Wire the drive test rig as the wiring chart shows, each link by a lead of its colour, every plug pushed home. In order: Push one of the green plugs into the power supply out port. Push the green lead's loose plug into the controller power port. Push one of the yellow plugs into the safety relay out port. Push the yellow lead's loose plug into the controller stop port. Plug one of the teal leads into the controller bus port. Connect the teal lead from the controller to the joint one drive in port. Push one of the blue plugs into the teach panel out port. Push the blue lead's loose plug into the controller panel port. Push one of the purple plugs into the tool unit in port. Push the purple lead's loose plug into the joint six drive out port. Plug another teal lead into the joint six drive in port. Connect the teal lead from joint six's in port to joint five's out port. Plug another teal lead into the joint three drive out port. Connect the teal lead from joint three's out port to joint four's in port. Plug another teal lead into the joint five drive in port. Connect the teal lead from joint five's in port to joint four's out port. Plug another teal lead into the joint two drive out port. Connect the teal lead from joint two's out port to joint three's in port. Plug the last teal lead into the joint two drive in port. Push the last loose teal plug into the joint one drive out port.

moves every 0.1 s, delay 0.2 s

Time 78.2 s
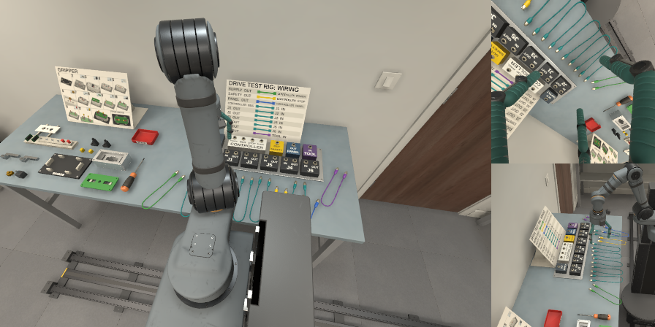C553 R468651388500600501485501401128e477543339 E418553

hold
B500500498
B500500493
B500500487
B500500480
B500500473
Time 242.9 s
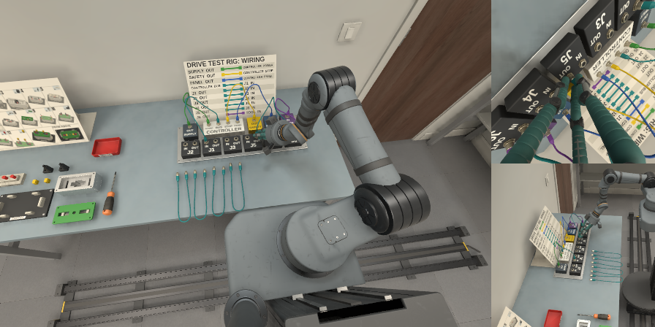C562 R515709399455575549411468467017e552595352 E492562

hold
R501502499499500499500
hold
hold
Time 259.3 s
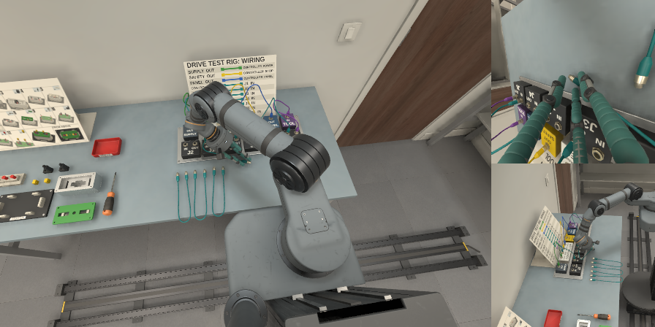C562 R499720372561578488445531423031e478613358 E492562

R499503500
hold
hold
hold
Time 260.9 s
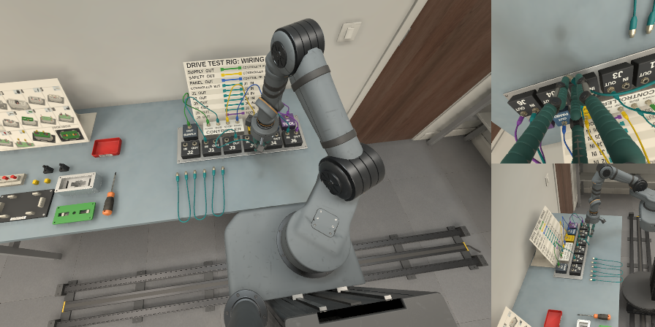C562 R515702379492599512415499447017e526572357 E492562

R518494514509510516500
R523495523513514522500
R522500529514515523500
R517505531515514520500
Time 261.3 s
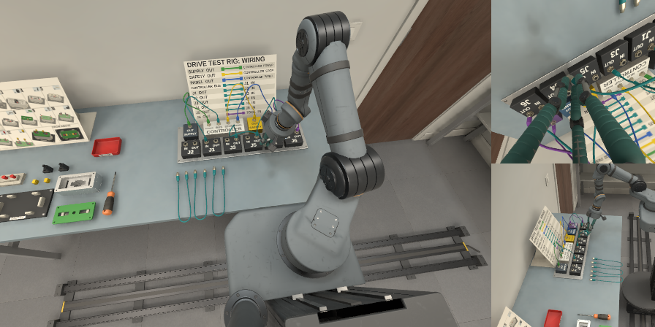C562 R523699385473593526410486460017e541570361 E492562

R509508528513511515500
R504510523511508511500
R500509515507505507500
R499507507504503504500
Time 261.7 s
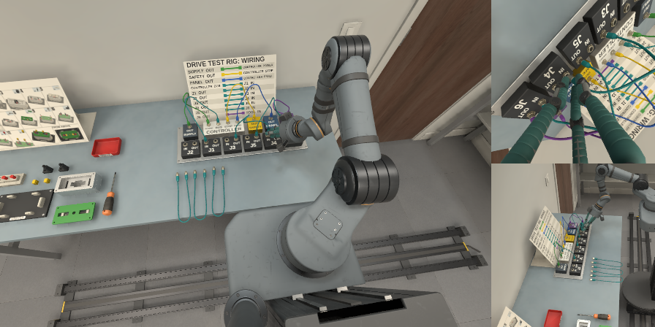C562 R529701396457576550410467472017e559584365 E492562

R498504503
hold
hold
hold
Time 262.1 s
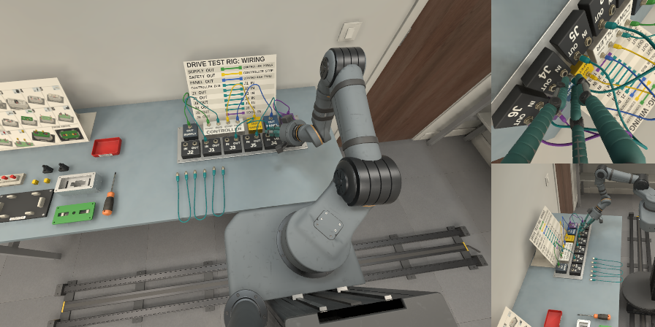C562 R528704400455570555411464474017e561593367 E492562

hold
R501503500502500501500
R501506500503500502500
R500506500
R500505500
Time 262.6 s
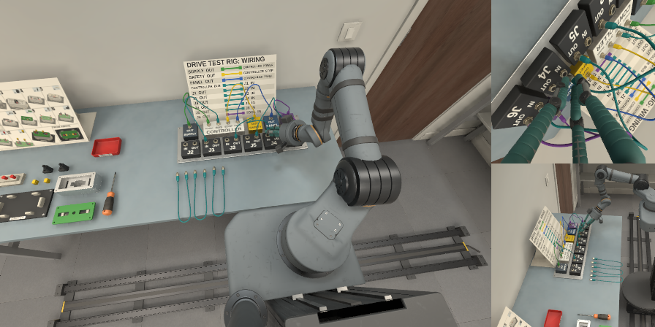C562 R528704400455570556411464473017e562594367 E492562

R500504500
R500504500
R500504500498500498500
R501503500495500496500
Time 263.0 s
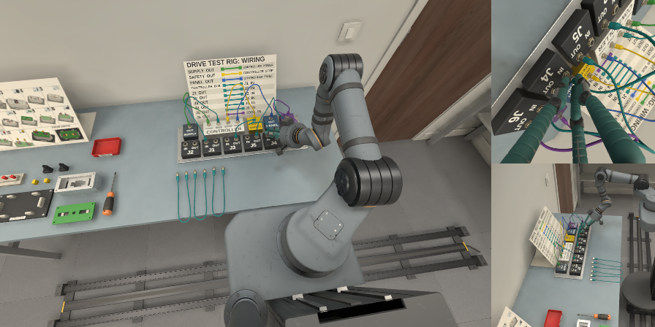C562 R528706400454568557411463473017e562598368 E492562

R501503499494501495500
R501504498494501495500
R502506497
R502509497497500499500
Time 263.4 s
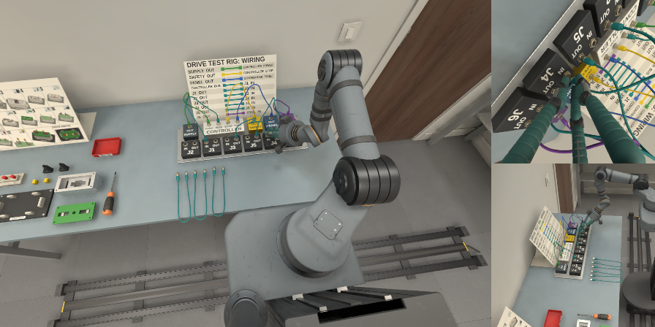C562 R528707400456572554410465474017e560594368 E492562

R502512496497500499500
R501515496496501499500
R500513498
R500510498
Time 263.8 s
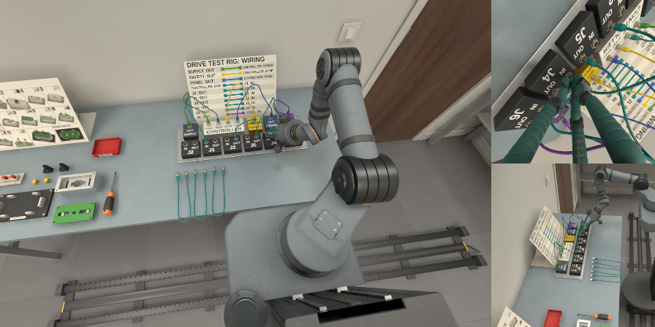C562 R528708400458575552409467475017e559594369 E492562

R500506499497500498500
R500503500498500498500
R500502500
hold
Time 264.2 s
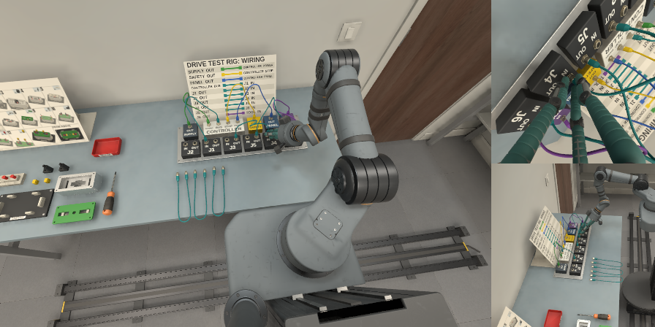C562 R528709400458575552409466475017e559595369 E492562

hold
R500501500
R500500501500500500511
hold
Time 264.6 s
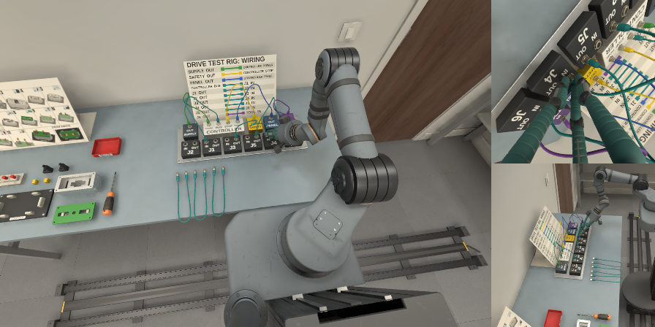C562 R528709400459575551409467476017e559594369 E492562

hold
hold
R500499499
R502494494500498498500
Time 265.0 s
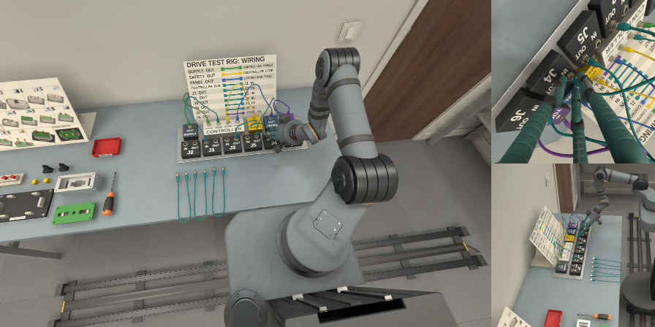C562 R529709400459575551409467476028e559594368 E492562

R504488488500495495500
R502484482500491492500
R496484478499487488503
R488488475499482484503
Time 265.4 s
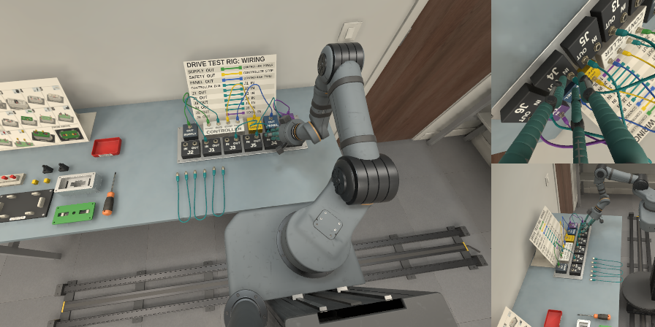C562 R530705396460577549409472471028e559590367 E492562

R479493474500478482503
R475496474501475481500
R473499475501474481500e454484480
R471501477502474481500
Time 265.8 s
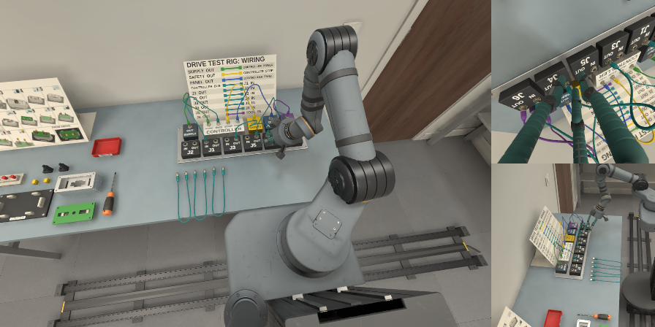C562 R525700386466585540415490449031e548578363 E492562

R470501478503473482500e452492476
R468502479504473482500
R467503481505473483500
R467504482506473483500
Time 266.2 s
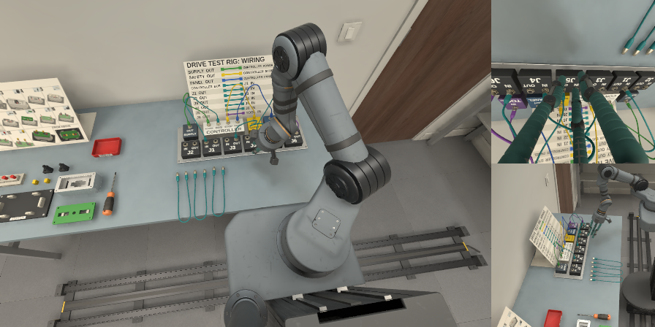C562 R510700375479592532447517417031e528573354 E492562

R467504483507473483500e446504474
R467504483509473484500
R467504482510473484500
R468505482511474483500
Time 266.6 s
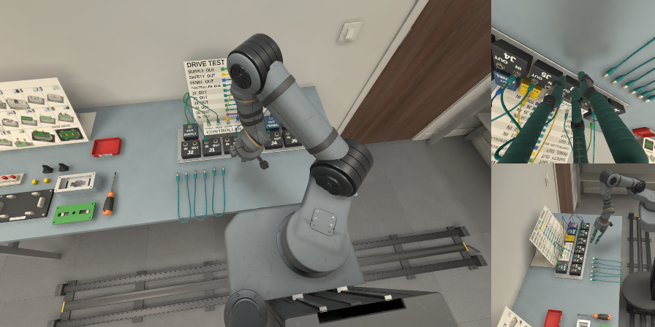C562 R496702367489593534491534406031e505573345 E492562

R468506482513475483500
R470507481514475483500
R471507479515475482500
R471507479515477483500
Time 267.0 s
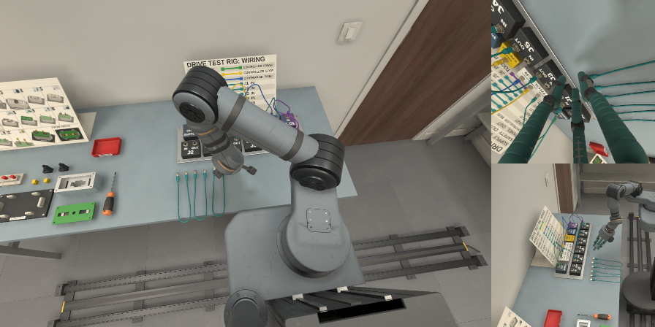C562 R482705358496588547537545419031e479579329 E492562

R471509480516479483500
R476512484515481484500
R480514489514483486500
R487515495511487489500
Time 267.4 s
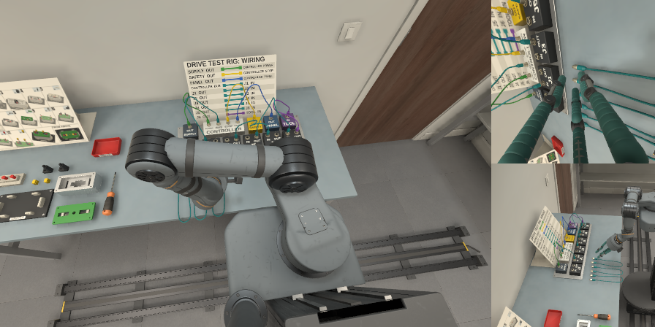C562 R470708350498576565573546449031e455593304 E492562

R493514499508492492500
R496511502505495495500
R498508502502496497500
R500505501
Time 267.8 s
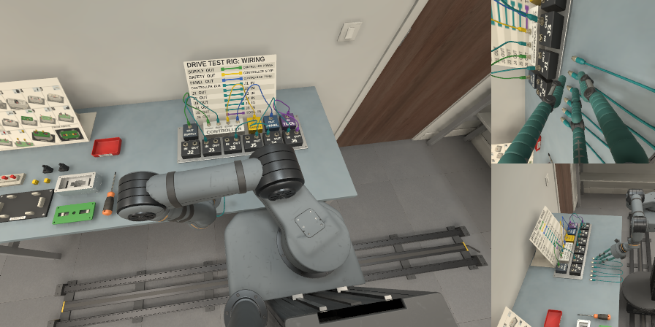C562 R465715348498566576587539469031e446610289 E492562

hold
hold
hold
R498503506501500500500
R497507513
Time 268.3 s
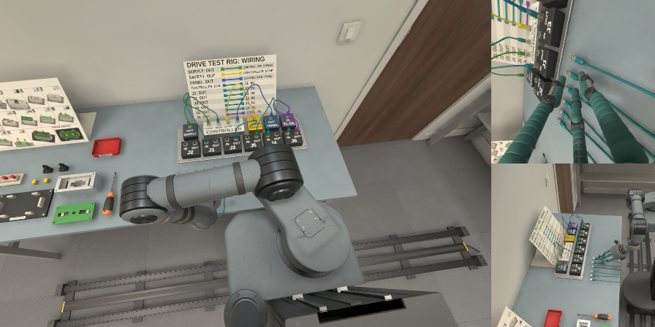C562 R464716348497565576588538471031e445613288 E492562

R497507516
R498506516
R499505512
R500504508
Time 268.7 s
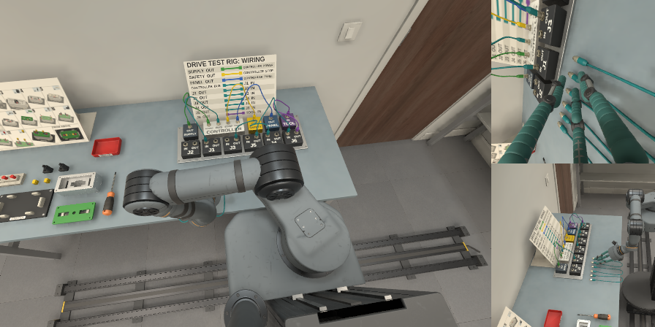C562 R463718353497564577588538471031e445615294 E492562

R500504504501499500500
R500506501501499500469
R499505499
R501505499
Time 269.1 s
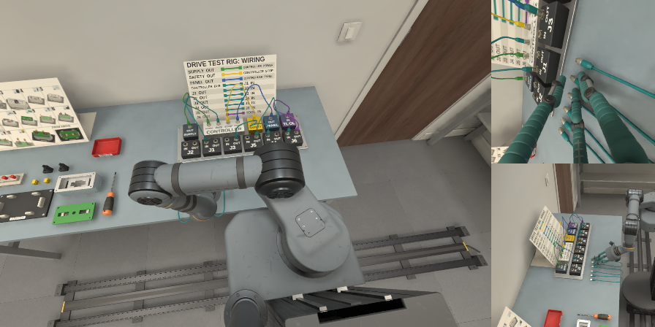C562 R463721357497564577588538472031e446617299 E492562

R502505499
hold
hold
R505493499496503504500
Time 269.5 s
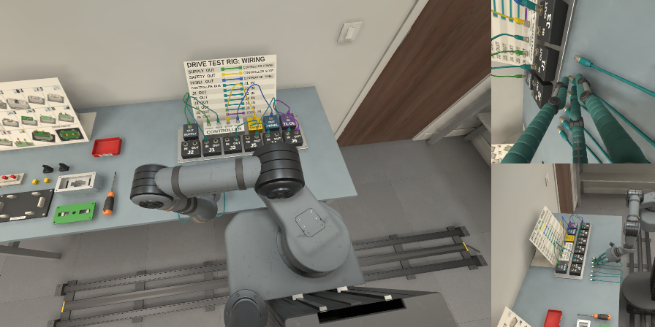C562 R462722357495563578588540473018e446619298 E492562

R506481498493506509500
R506470498491508515500
R507464499490511520500
R509462500488513524500
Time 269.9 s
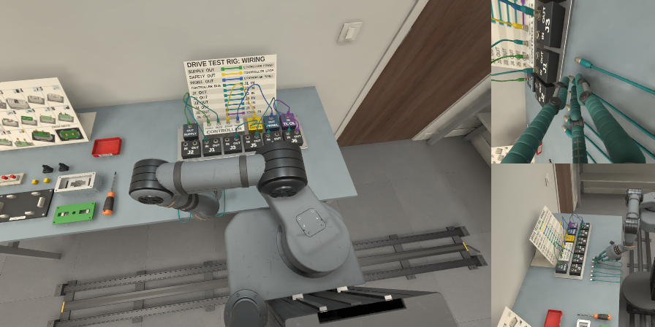C562 R464719356495565575585543469017e448613300 E492562

R510461502486514526500e555443528
R511461502485515527500e571440530
R512461501483515527500
R511460500483515526500
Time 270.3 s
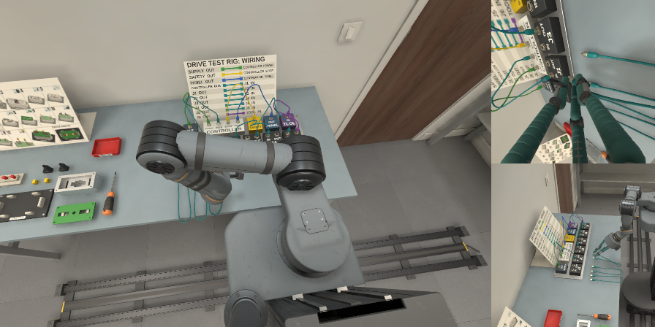C562 R467702356482575563557561445017e464589309 E492562

R508460500483515525500
R508459500482516525500
R510457500481516525500
R512453500480516524500e606468486
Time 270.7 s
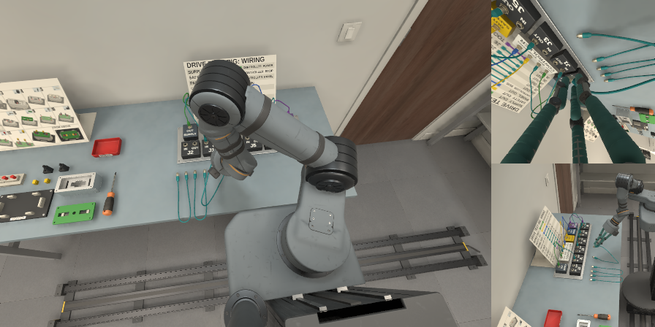C562 R472684355464579550516558420017e493566320 E492562

R514452500480516522500e598475477
R523451500480516520500e583474478
R533460502483513516500e563478485
R541475505486511512500e550486490
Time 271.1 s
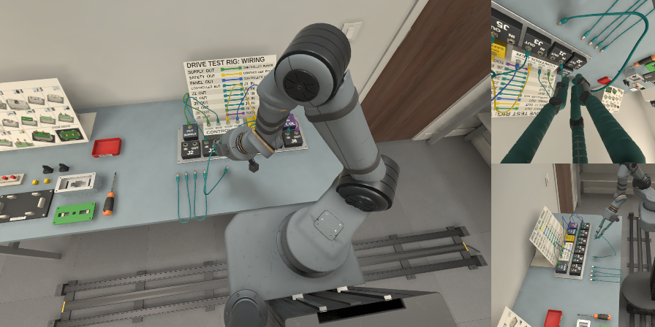C562 R475668355450577541484538409017e530552316 E492562

R551484505488509509500e546488492
R558488504491507507500e544493490
R561491504492507505500e541498488
R557495506492507504500e535500494
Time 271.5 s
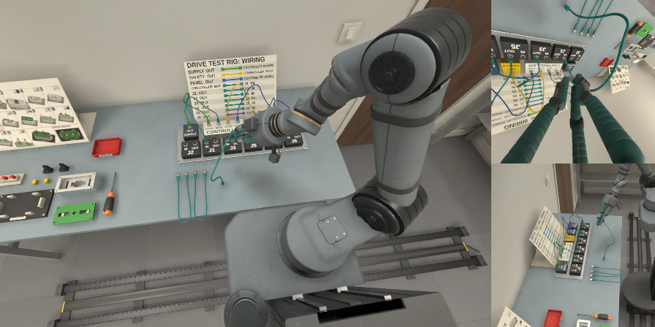C562 R495651356440573533458507409017e555544310 E492562

R550501510492507504500e530504502
R535513517492507503500e519511515
R519524522492507503500
R502536528493507502500
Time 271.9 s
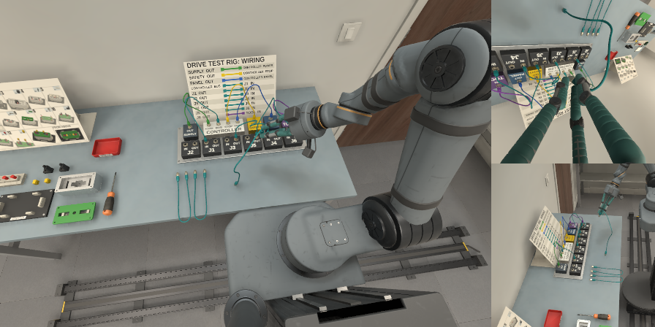C562 R519649359438572530449493414017e571544308 E492562

R490544534493508502500
R484548535493508501500
R482549535494508501500
R482549535495508500500
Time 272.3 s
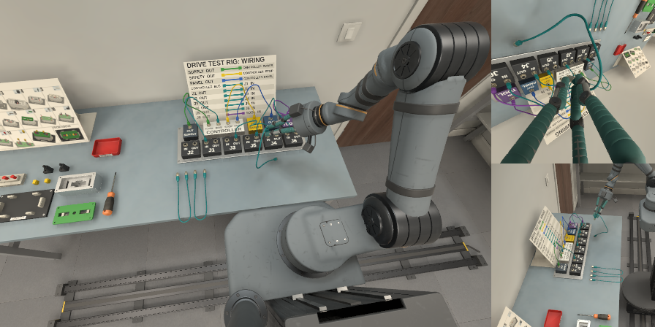C562 R522664371438573527442480421017e571556326 E492562

R482549534495508500500
R481547533495508500500
R482542530495507500500
R483533524496506500500
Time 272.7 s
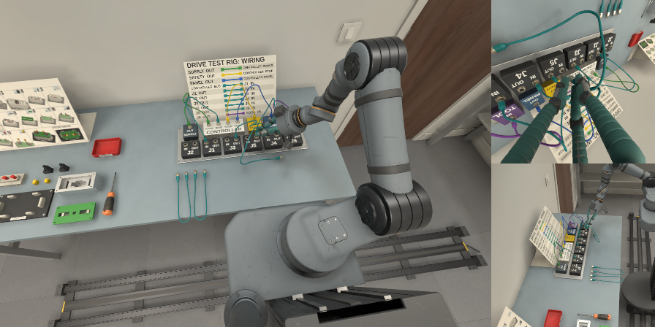C562 R514686386439575526434471430017e563575346 E492562

R486524517497506499500
R490515510
R493507505500502500500
R496503502500501500500
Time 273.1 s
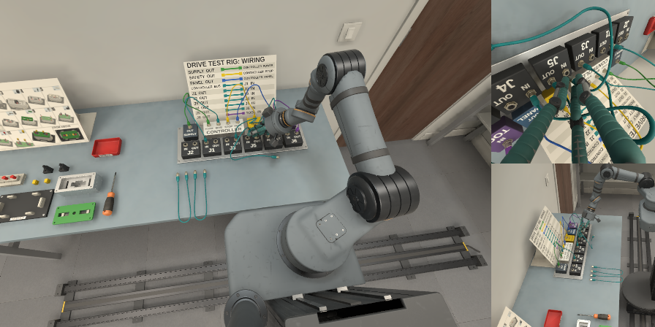C562 R507702396442577525428466439017e555589357 E492562

hold
hold
hold
hold
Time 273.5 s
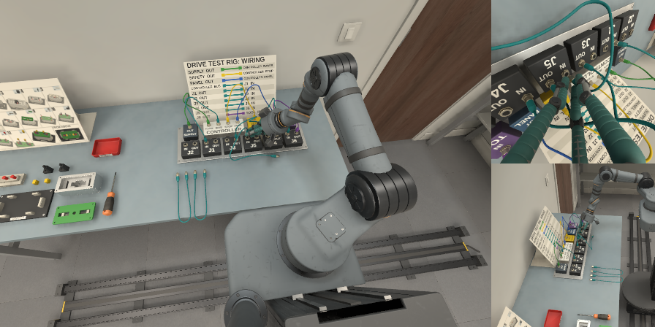C562 R505704397442577526427466440017e553591358 E492562

hold
hold
hold
hold
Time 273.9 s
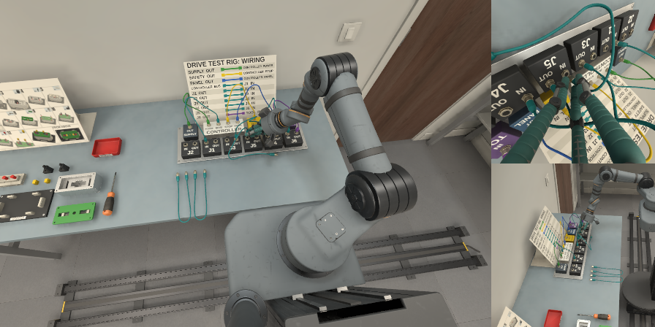C562 R505704397442577526427466440017e553591358 E492562

hold
hold
hold
hold
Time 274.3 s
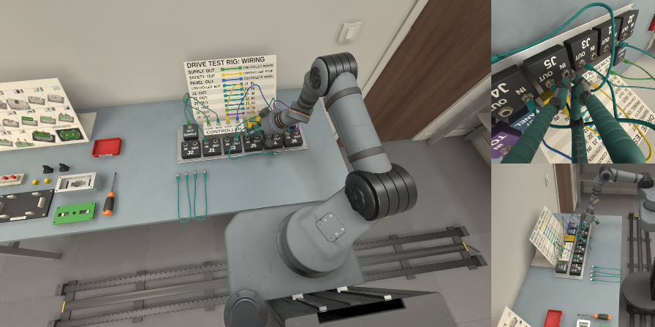C562 R505704397442577526427466440017e553591358 E492562

hold
hold
hold
hold
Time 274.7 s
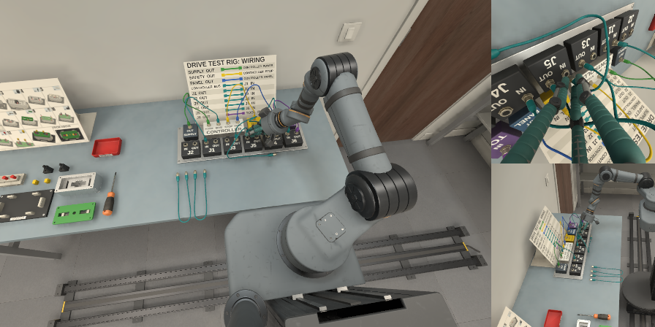C562 R505704397442577526427466440017e553591358 E492562

hold
hold
R500503500500500501500
R500507500500500502500
R500507500500500502500e504510498
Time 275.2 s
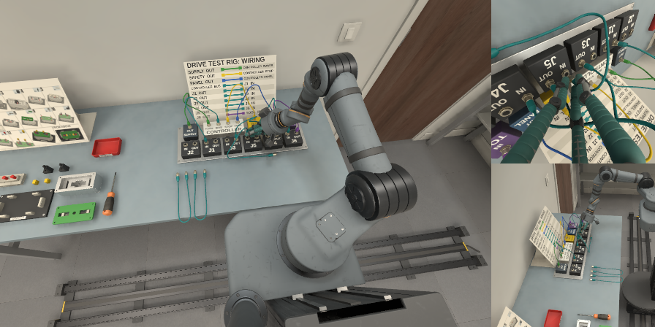C562 R505704397442577526427466440017e553591358 E492562

R500504500
R500504499
R500505499
R500507499499501500500
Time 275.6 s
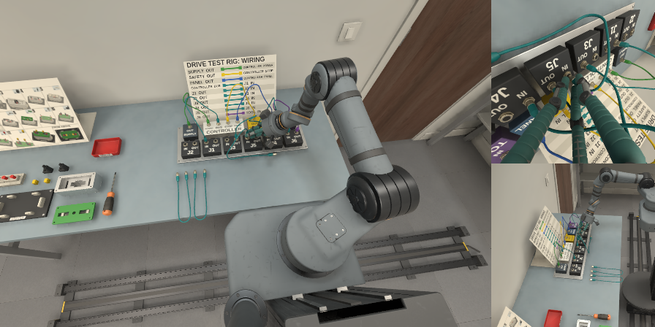C562 R505706397441576526428465440017e554594358 E492562

R500510498
R500513498498500499500
R500515497
R500513497
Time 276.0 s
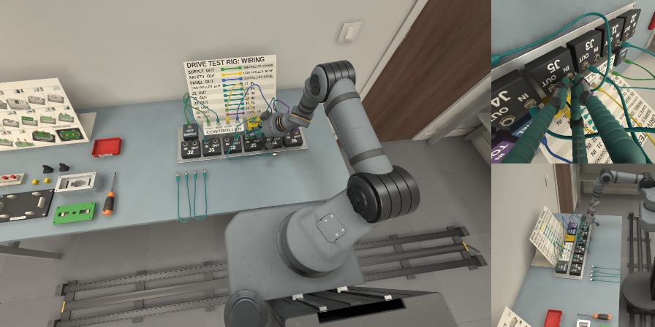C562 R505708398440575527428464441017e554596359 E492562

hold
R500506498498500498500
R500503499
R500502499499500499500
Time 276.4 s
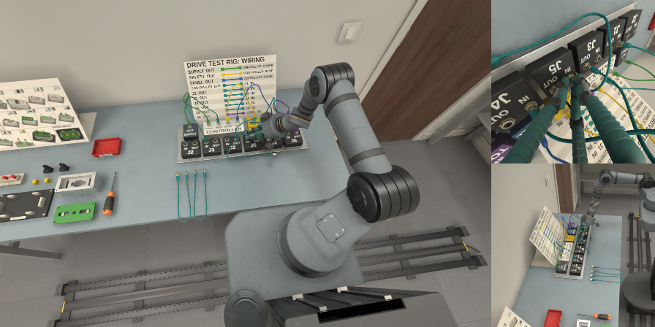C562 R505709398440575527428464441017e554598360 E492562

hold
hold
hold
R500501500
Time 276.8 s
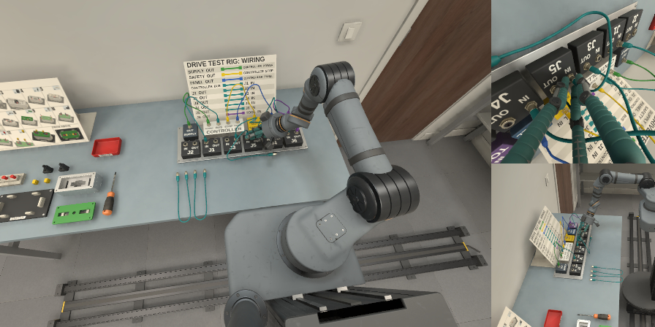C562 R505709397440575527428464441017e554597359 E492562

R500500500500500499511
hold
hold
hold
R501499500500500499506
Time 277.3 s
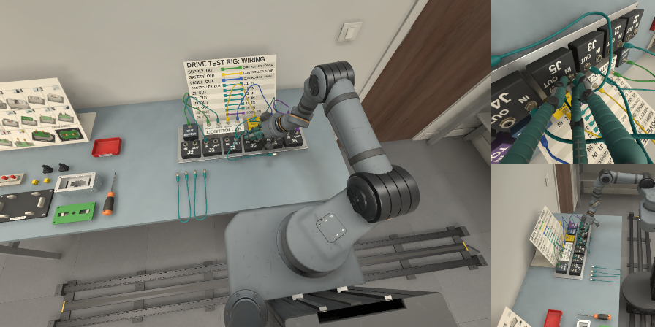C562 R505709397441576527428464441024e554597359 E492562

R506492497501498497500
R512484494502496495500
R516474491505493490500
R518467490508491484500
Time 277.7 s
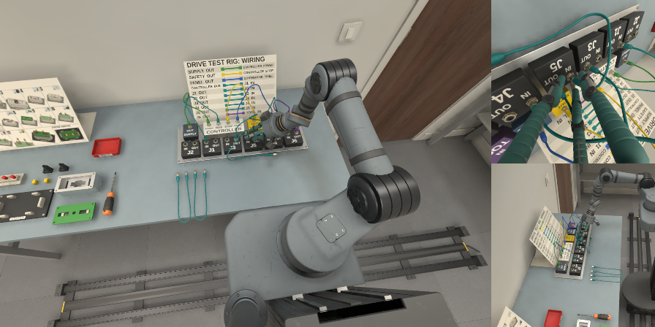C562 R507707396443577527428468439034e554595358 E492562

R516463489510488479500
R514464488510487475500
R514469487509486471500
R513477484507486470500
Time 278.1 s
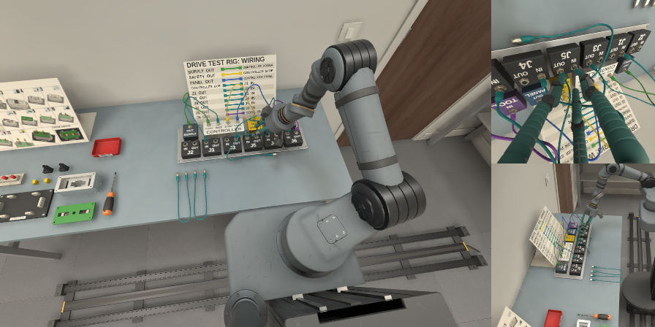C562 R514692392460586530433495426034e553577348 E492562

R513489482505487469500
R514501480503487468500
R513513480501487468500e456508499
R511523482499487468500e448518508
